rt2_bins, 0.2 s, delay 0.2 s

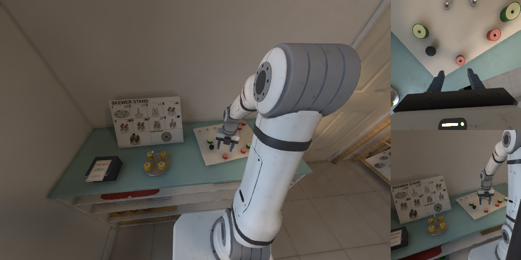R 440 -58 107, 0 1 -100, -34 -94 0, 56. Base. Camera 5 142 671, 72 -6 -69, -9 -100 0

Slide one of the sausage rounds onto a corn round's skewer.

0 128 127 116 128 128 128 125 128 128 128
